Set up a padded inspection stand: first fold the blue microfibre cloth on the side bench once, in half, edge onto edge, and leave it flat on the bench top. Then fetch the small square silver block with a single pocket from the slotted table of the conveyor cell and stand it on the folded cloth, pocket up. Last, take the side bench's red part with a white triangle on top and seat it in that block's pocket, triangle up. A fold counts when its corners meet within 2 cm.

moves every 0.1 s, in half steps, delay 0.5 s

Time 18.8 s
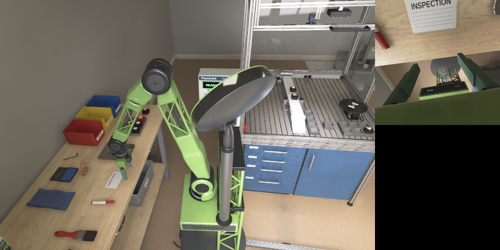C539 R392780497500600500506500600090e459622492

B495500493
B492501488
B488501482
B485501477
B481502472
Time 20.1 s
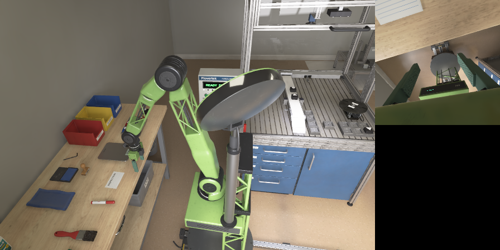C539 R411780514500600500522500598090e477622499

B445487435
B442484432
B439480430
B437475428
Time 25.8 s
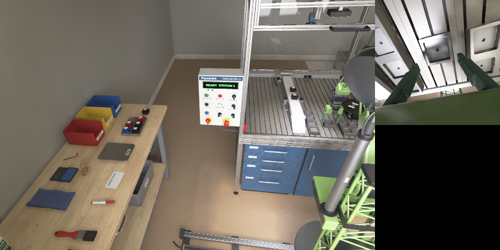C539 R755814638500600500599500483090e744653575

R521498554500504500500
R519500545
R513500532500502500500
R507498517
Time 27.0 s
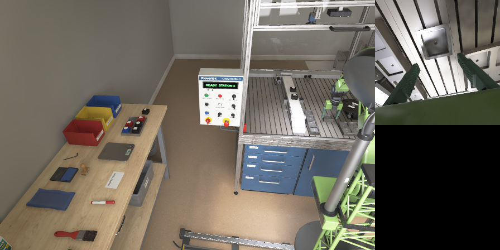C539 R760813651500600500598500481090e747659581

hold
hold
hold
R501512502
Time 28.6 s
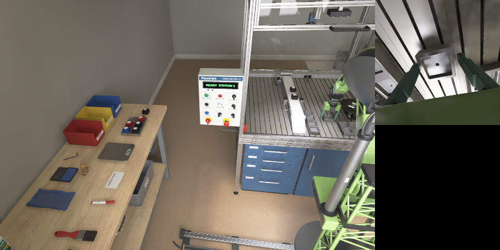C539 R763823660500600500598500478090e750668591

hold
hold
hold
hold
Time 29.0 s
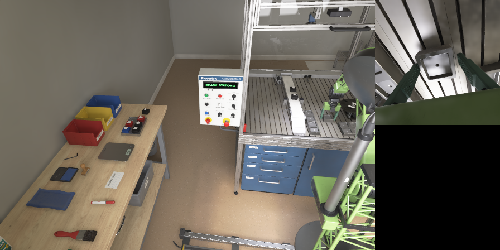C539 R763823660500600500598500478080e750668591

hold
R500472500
R500442500
R499410496
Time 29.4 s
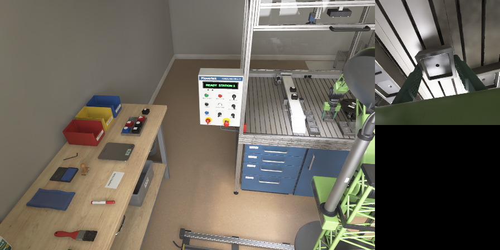C539 R763823660500600500598500478068e750668591

R500396492
R494390473
R488400451
R481426426500498500500
R478448406
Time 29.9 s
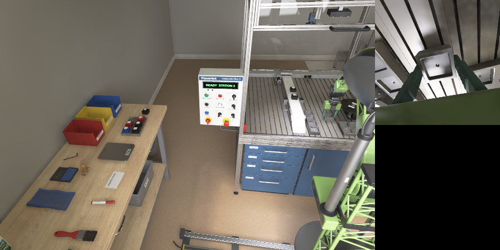C539 R763815660500600500598500478068e749662585

R477466394500498500500
R476476391
R476482391498498501500
R473482389498498501500
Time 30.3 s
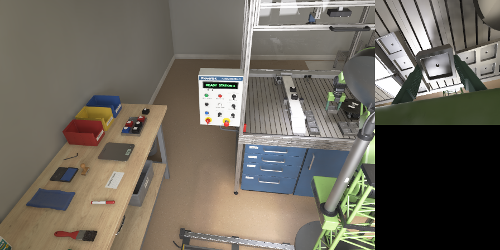C539 R761792650500600500598500479068e745648568

R473482389
R473482389500498500500
R475482389
R476480391498498501500
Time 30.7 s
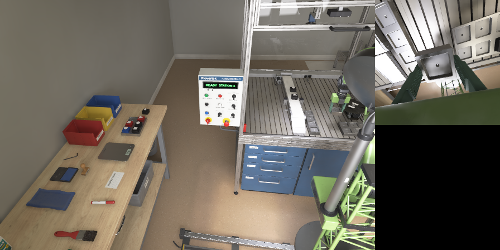C539 R757787630500600501598500480068e742637551

R474480393498498501500
R476484399
R481486418500498500500
R486490444
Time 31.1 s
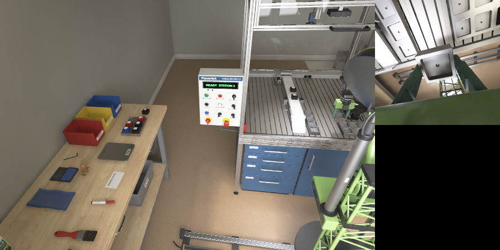C539 R751783603500600501598500481068e738629533

R492494473498498501500
R498498492
hold
hold
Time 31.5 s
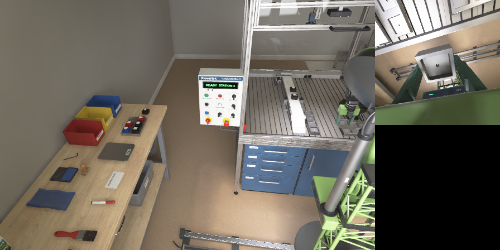C539 R746780584500600501598500482068e734623515

hold
B500502503
B500506509
B500510516
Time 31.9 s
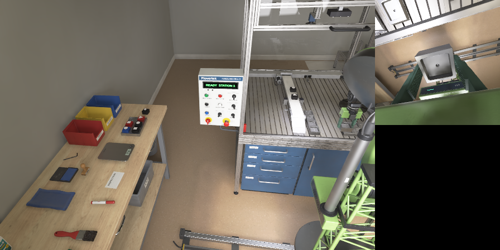C539 R745779579500600500599500483068e734622512

B500514523
B500518529
B500523536
B501528542
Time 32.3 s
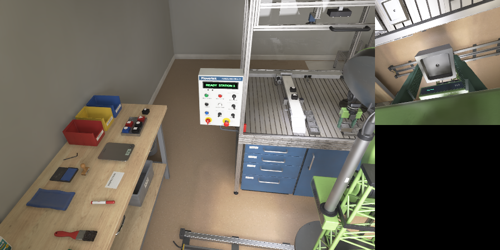C539 R743779579500600500599500484068e732622513

B503532547
B505536553
B506541558
B509546563
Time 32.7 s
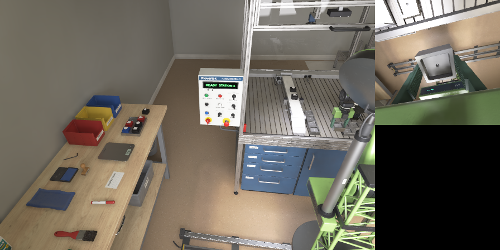C539 R728779581500600500600500491068e720622514

B513550567
B516553571
B519556575
B524559578
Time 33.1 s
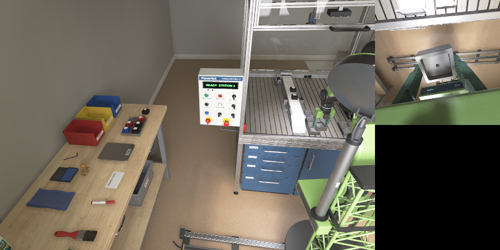C539 R696779584500600500600500506068e696622517

B530560581
B534561583
B538561584
B544559585
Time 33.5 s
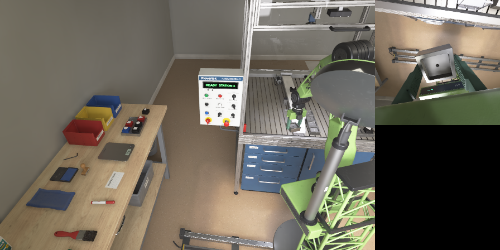C539 R648779583500600500597500526068e661622518

B548556586
B551554587
B554550586
B556545585
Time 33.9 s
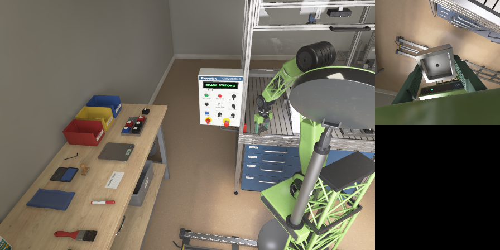C539 R591779576500600500587500549068e618622517

B556540583
B556535581
B556530578
B555524576
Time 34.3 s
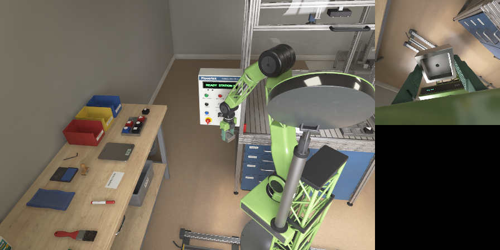C539 R527779560500600500570500572068e575622513

B552520572
B548516568
B544512564
B540509559
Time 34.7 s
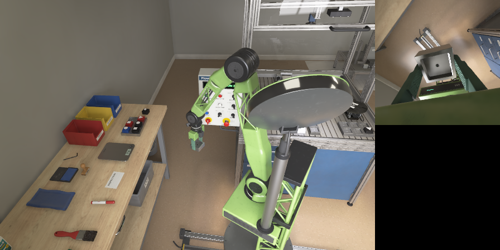C539 R485779543500600500553500585068e538622506

B536506554
B532503549
B527502543
B523502537
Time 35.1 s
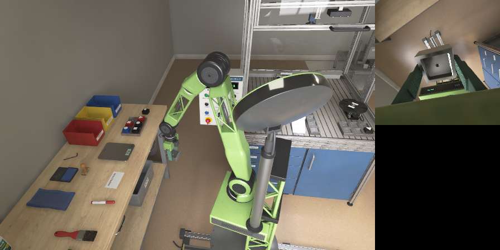C539 R448779521500600500532500595068e511622499

B519500530
B514499524
B510500518
B506500511
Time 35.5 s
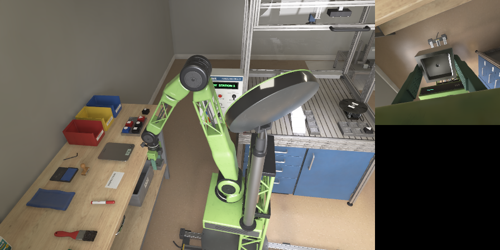C539 R431779507500600500519500598068e495622493

hold
hold
hold
hold
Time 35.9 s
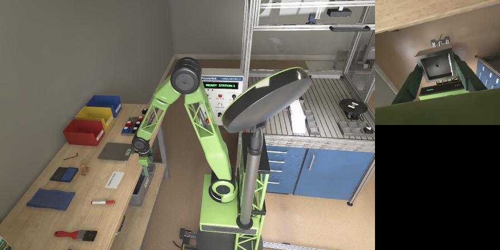C539 R421779496500600500510500600068e488622490

hold
R476498494
R447498490
R419500485
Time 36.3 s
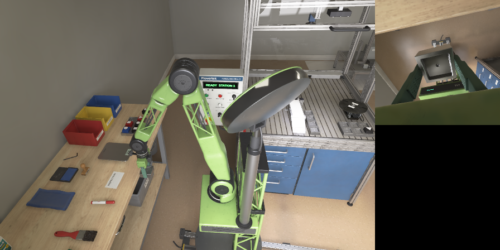C539 R421779496500600500509500600068e488622490

R406498483500502500500
R395498482
R393500480
R393500480
